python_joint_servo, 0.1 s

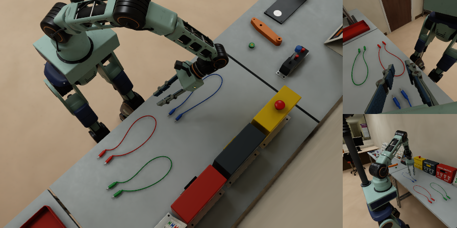R joints -19 54 18 86 -34 94 -14, 407 99 151, -38 -69 -62, -89 45 4, 34. Torso joints 399. Base. Camera 823 -237 1174, -30 28 -91, 73 69 -3
arm.servo_j([-0.333, 0.944, 0.314, 1.503, -0.585, 1.632, -0.239])
arm.gripper.move(0.034)
torso.move(0.399)
base.move(0.000, 0.000, 0.000)

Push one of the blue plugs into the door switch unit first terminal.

arm.servo_j([-0.445, 1.033, 0.316, 1.425, -0.746, 1.598, -0.320])
